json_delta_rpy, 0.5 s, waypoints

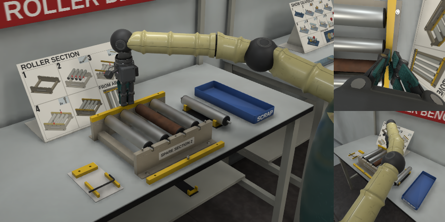R 819 373 118, 0 0 -100, 100 -1 0, 8. Camera -443 853 783, 78 -41 -47, -46 -89 -1

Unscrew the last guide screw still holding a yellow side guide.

{"arm": {"position": {"x": -11.7, "y": -5.7, "z": 0.8}, "rotation": {"roll": 0.1, "pitch": 0.5, "yaw": 61.3}, "grip": 0.00}}
